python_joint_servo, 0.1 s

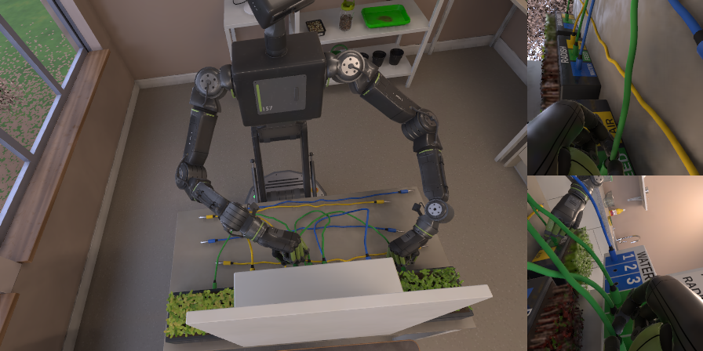R joints 45 24 -40 92 67 -47 -61, 592 -12 212, 65 27 -71, 0 94 35, 0, tips 20 36 107, 19 54 108, 6 45 63, -10 43 56, -22 42 51. L joints 39 50 -48 66 112 -45 -123, 581 331 29, 65 0 -76, 1 100 0, 0, tips 18 -37 104, 19 -53 106, 7 -45 63, -10 -43 56, -22 -42 51. Torso joints 461. Base. Camera 830 -43 1035, -56 -4 -83, 7 99 -10
right.servo_j([0.791, 0.411, -0.691, 1.604, 1.176, -0.816, -1.066])
right.gripper.move(0.000)
right.move_thumb(0.020, 0.036, 0.107)
right.move_index(0.019, 0.054, 0.108)
right.move_middle(0.006, 0.045, 0.063)
right.move_ring(-0.010, 0.043, 0.056)
right.move_little(-0.022, 0.042, 0.051)
left.servo_j([0.686, 0.879, -0.845, 1.158, 1.950, -0.784, -2.138])
left.gripper.move(0.000)
left.move_thumb(0.018, -0.037, 0.104)
left.move_index(0.019, -0.053, 0.106)
left.move_middle(0.007, -0.045, 0.063)
left.move_ring(-0.010, -0.043, 0.056)
left.move_little(-0.022, -0.042, 0.051)
torso.move(0.461)
base.move(0.000, 0.000, 0.000)

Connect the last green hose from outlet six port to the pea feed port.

right.servo_j([0.782, 0.429, -0.686, 1.679, 1.131, -0.836, -0.992])
right.gripper.move(0.002)
right.move_thumb(0.018, 0.032, 0.106)
right.move_index(0.018, 0.062, 0.107)
right.move_middle(0.006, 0.045, 0.072)
right.move_ring(-0.010, 0.041, 0.063)
right.move_little(-0.021, 0.040, 0.057)
left.servo_j([0.677, 0.938, -0.875, 1.245, 1.970, -0.746, -2.101])
left.gripper.move(0.001)
left.move_thumb(0.018, -0.032, 0.106)
left.move_index(0.018, -0.062, 0.107)
left.move_middle(0.006, -0.045, 0.072)
left.move_ring(-0.010, -0.041, 0.063)
left.move_little(-0.021, -0.039, 0.057)
base.move(0.001, 0.000, -0.001)
